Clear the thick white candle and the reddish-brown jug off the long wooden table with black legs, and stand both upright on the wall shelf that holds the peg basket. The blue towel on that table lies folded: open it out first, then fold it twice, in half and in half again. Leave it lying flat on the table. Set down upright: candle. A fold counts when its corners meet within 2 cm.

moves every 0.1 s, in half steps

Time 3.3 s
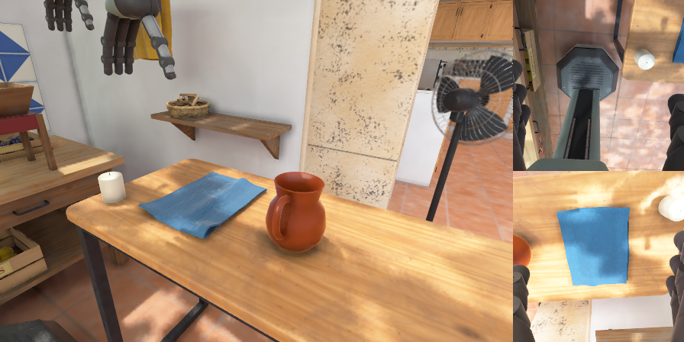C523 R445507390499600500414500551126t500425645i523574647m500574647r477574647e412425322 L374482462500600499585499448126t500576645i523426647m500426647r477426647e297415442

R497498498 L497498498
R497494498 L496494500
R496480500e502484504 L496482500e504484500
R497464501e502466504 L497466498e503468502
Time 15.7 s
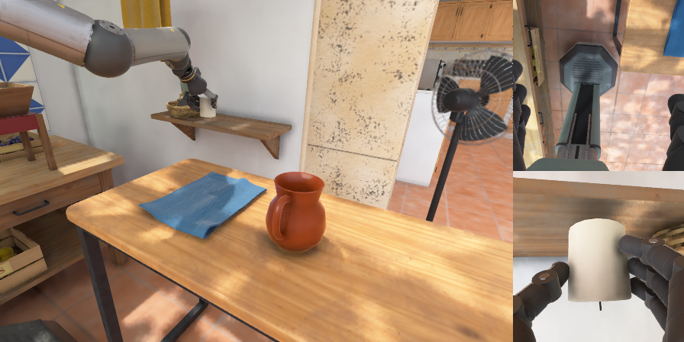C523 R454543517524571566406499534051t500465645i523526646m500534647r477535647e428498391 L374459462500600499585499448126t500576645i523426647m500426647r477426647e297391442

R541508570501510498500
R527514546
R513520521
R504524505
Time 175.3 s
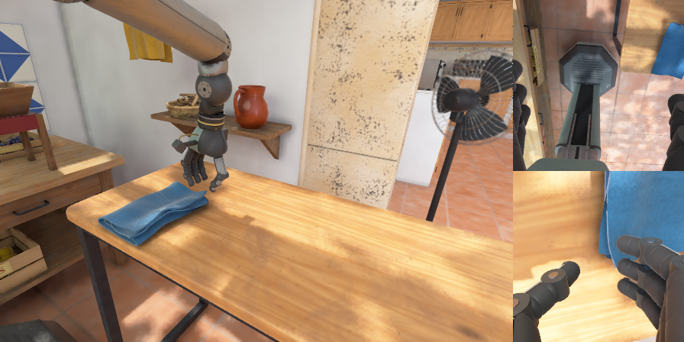C523 R470573406486598510419483557034t500473645i523525647m500525647r477525647e444474340 L374460462500600499585499448126t500576645i523426647m500426647r477426647e297393442

R485518505507500511500
R475538511516500521500
R471544511517500522500
R473538510515500518500
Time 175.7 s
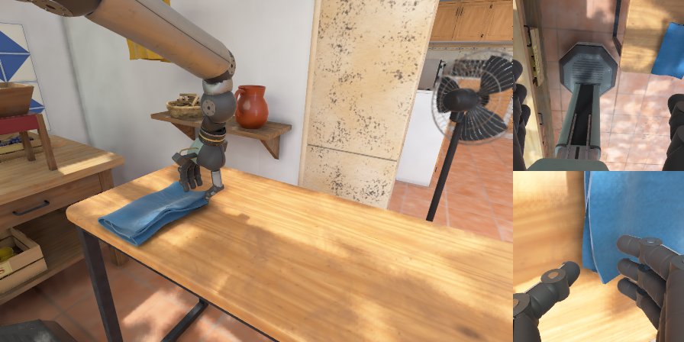C523 R465581408473594519423467554034t500473645i523525647m500525647r477525647e444477341 L375460462500600499585499448126t500576645i523426647m500426647r477426647e297393442

R476528509507500511500
R481518510
R482512511
R483512509
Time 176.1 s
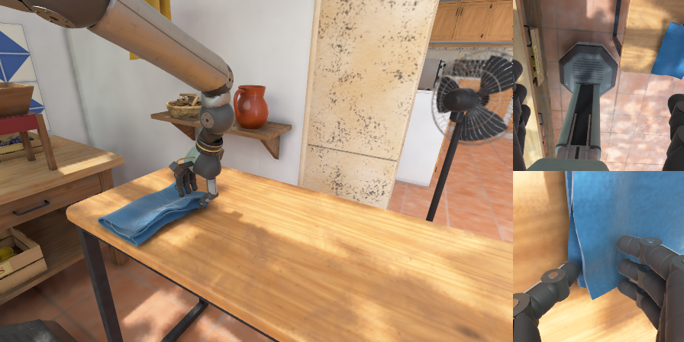C523 R461585410469593521424463554034t500473645i523525647m500525647r477525647e444480343 L374460462500600499585499448126t500576645i523426647m500426647r477426647e297393442

R491506511
R501500514
R505496515
R506496513
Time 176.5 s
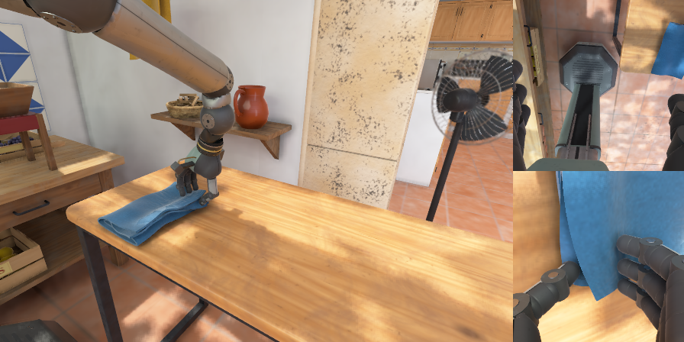C523 R462586413469593521424463554034t500473645i523525647m500525647r477525647e444481346 L374460462500600499585499448126t500576645i523426647m500426647r477426647e297393442

R502498508
hold
R497498498
hold
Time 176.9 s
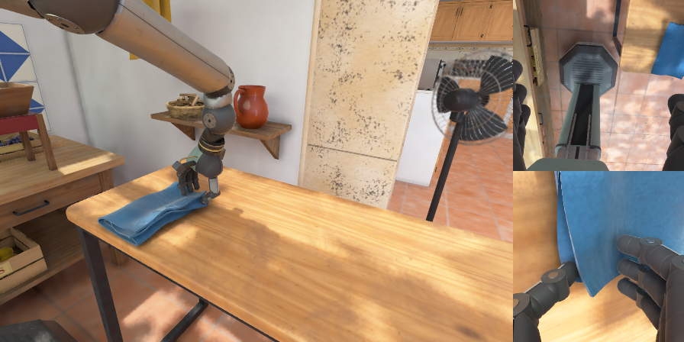C523 R462586414470593521424463554034t500473645i523525647m500525647r477525647e444481347 L374460462500600499585499448126t500576645i523426647m500426647r477426647e297393442

hold
R507488492
R515478486
R511468476
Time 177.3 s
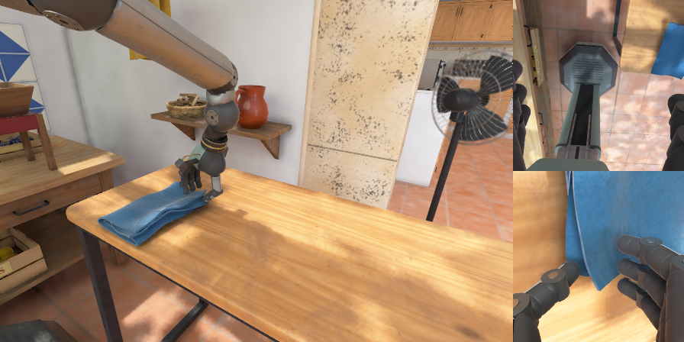C523 R465583412470593521424463554034t500473645i523525647m500525647r477525647e444480346 L374460462500600499585499448126t500576645i523426647m500426647r477426647e297393442

R504460470
R494452462
R489452463
R491466476
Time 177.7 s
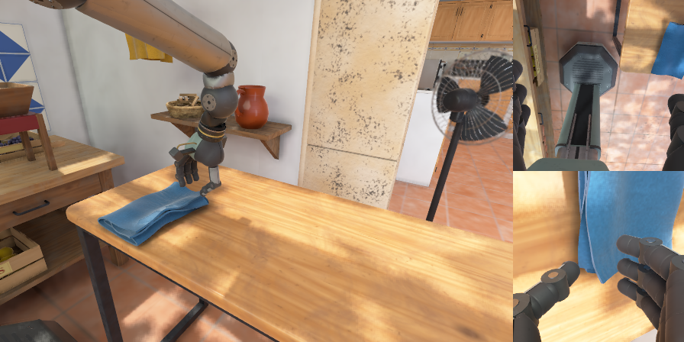C523 R464574405470593521424463554034t500473645i523525647m500525647r477525647e444476337 L374460462500600499585499448126t500576645i523426647m500426647r477426647e297393442

R495486493
hold
hold
hold
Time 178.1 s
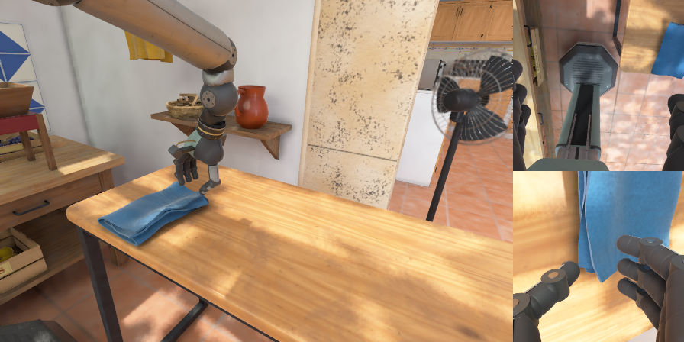C523 R464574405470593521424463554034t500473645i523525647m500525647r477525647e443475336 L375460462500600499585499448126t500576645i523426647m500426647r477426647e297393442

hold
hold
R498498496
hold
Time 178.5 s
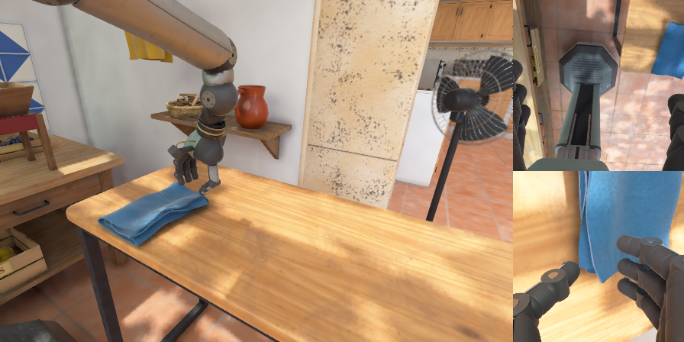C523 R464574404470593521424463554034t500473645i523525647m500525647r477525647e443475336 L374460462500600499585499448126t500576645i523426647m500426647r477426647e297393442

R497498498
hold
hold
R503502502510506510500t500503500i500497500m500496500r500496500
R510508503520512521500t500505500i500495500m500495500r500495500
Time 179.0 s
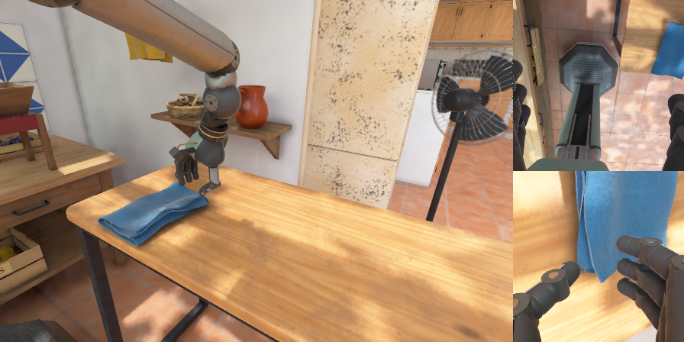C523 R465574404465590526428457554032t500474645i523524647m500524647r477524647e443475336 L374460462500600499585499448126t500576645i523426647m500426647r477426647e297393442

R512510503525514524500m500495500r500495500
R512510503525514524500t500501500i500499500m500499500r500499500
R511510502525512524500t500505498i500497499m500497499r500497499
R510510503525514524500t500501500i500499500m500499500r500499500
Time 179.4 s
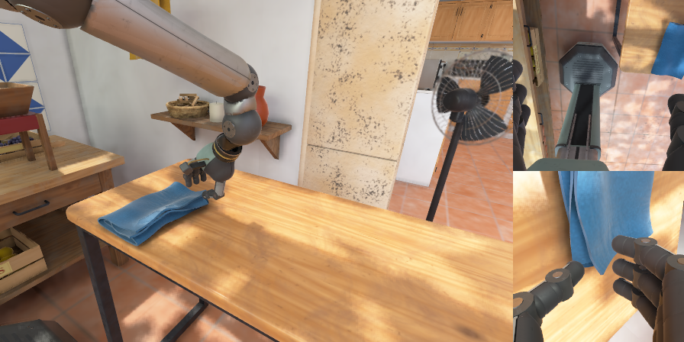C523 R468577406453576545443435550024t500478644i523520646m500520646r477520646e443480339 L374460462500600499585499448126t500576645i523426647m500426647r477426647e297393442

R510510503525514524500t500504499i500498500m500498500r500498500e500536537
R510510503525514524500t500507498i500497499m500496499r500496499e497542545
R511510504525514524500t500500501i500499500m500499500r500499500e492550553
R509510505524512523500e486556556
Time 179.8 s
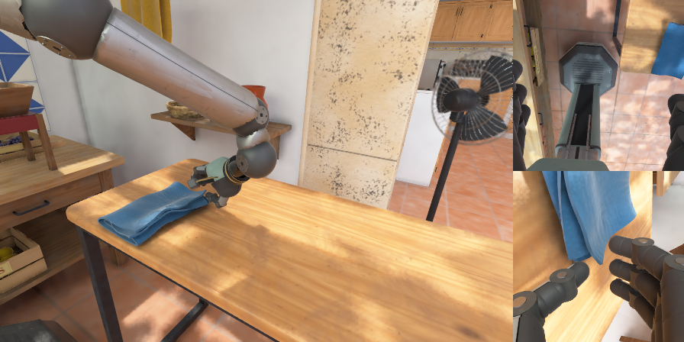C523 R471579407446556563462417542018t500482644i523518646m500518646r477518646e442489347 L374460462500600499585499448126t500576645i523426647m500426647r477426647e297393442

R501508510518510517500r500502501e485552547
R493510512512508511500
R487510515506504506500t500499500
R482506519
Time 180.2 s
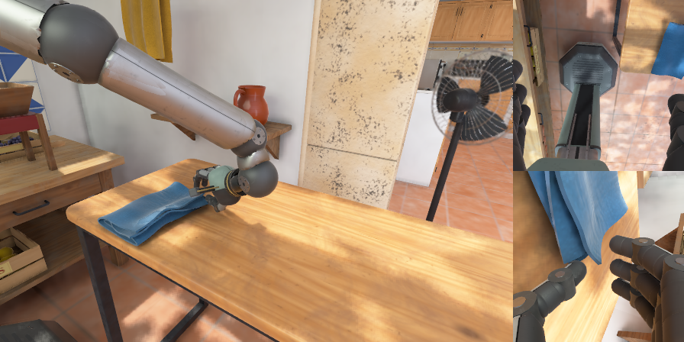C523 R470582410445547569471412537021t500480645i523519646m500518646r477519647e439497353 L374460462500600499585499448126t500576645i523426647m500426647r477426647e297393442

R479502520
R479500520
R480496518
R479494516
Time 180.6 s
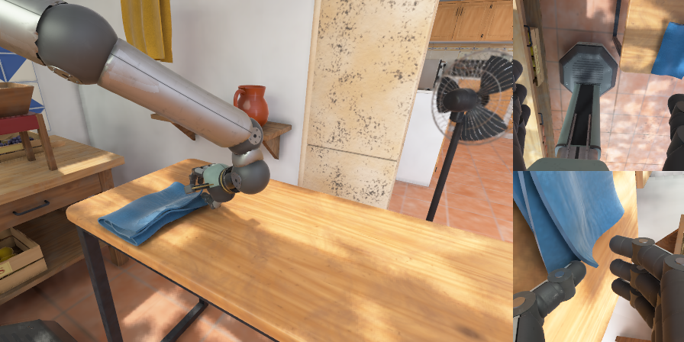C523 R466582414445547569471412537021t500479645i523519646m500518646r477519647e439497353 L374460462500600499585499448126t500576645i523426647m500426647r477426647e297393442

R485494510
hold
hold
hold
hold
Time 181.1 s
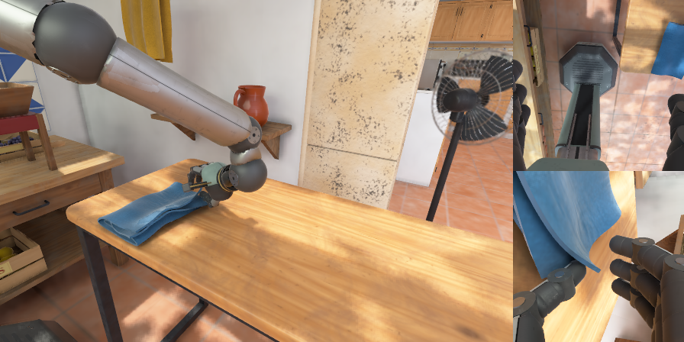C523 R465582415445547569471412537021t500479645i523519646m500518646r477519647e439497352 L374460462500600499585499448126t500576645i523426647m500426647r477426647e297393442

R495496501
hold
hold
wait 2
R492498502489500491500
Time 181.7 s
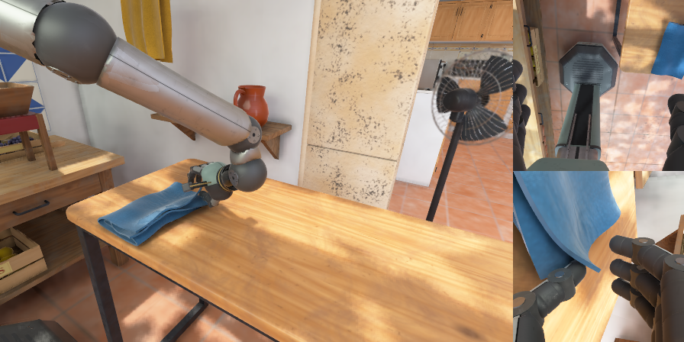C523 R465582416445547569471412537021t500479645i523519646m500518646r477519647e439497352 L374460462500600499585499448126t500576645i523426647m500426647r477426647e297393442

R488498505476500482500t500501500i500499500r500499500
R487496502469500477500t500503499m500499500r500498499
R490496501469500477500t500501500r500498500
R492498502470498476500m500501500r500499500
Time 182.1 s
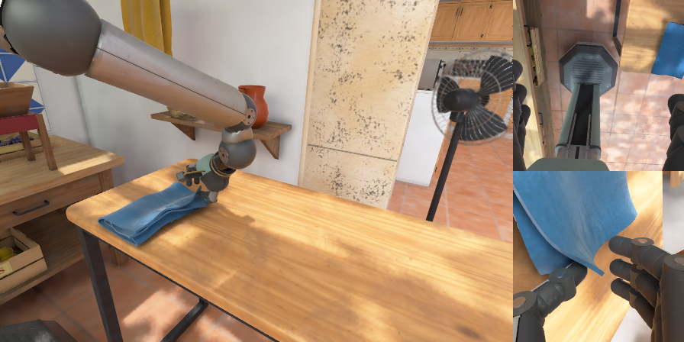C523 R464582417454568557458426553020t500481645i523518646m500518646r477518646e440493340 L374460462500600499585499448126t500576645i523426647m500426647r477426647e297393442

R495500501472498477500t500503499i500499500m500499500r500498500
R499500502474500478500t500501500r500499500
R498502499478500483500t500504500i500496500m500496500r500496500
R499502497487500490500m500496500r500495500
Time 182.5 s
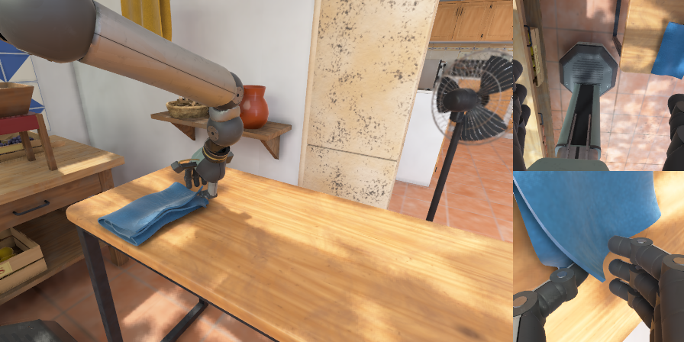C523 R464583417465584543448445565017t500482644i523517646m500517646r477516647e441490338 L374460462500600499585499448126t500576645i523426647m500426647r477426647e297393442

R499502495t500504500i500496500m500496500
Rt500504500i500496500m500496500r500495500
Rt500504500i500496500m500496500
Rt500499500i500501500m500501500r500499500
